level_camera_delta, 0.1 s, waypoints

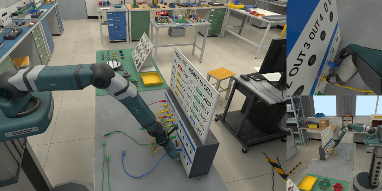R 198 820 643, 50 62 60, 19 60 -78, 15, tips 17 26 107, 17 68 108, 7 44 72. Base. Camera 889, 1 58 81, 100 -1 0

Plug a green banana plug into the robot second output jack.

R486488495500499502501t500499501i500499500m500500502 B500500500
